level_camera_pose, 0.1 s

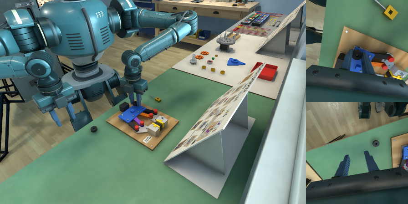R -320 415 451, 0 100 0, 68 0 74, 41. L -90 484 628, 0 100 0, 88 0 -48, 25. Base. Camera 1352, -1 61 79, 100 2 0
R420604363500600500568500574041 L477621407500600500588500452025 B500500500

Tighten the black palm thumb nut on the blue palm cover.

L477621407500600500577500436040
